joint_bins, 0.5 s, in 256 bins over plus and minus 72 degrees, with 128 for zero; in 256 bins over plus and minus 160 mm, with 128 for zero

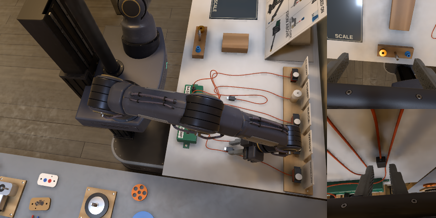R joints 7 68 -1 59 -18 94 6, 471 -246 29, -67 1 -74, -1 -100 0, 26. L joints 3 3 -1 104 -21 73 3, 378 305 281, 0 0 -100, 0 -100 0, 110. Torso joints 530. Base. Camera 421 -554 1009, -21 40 -89, 97 17 -15

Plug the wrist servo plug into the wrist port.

128 129 128 129 128 126 128 60 128 128 128 128 128 128 128 255 128 128 128 128
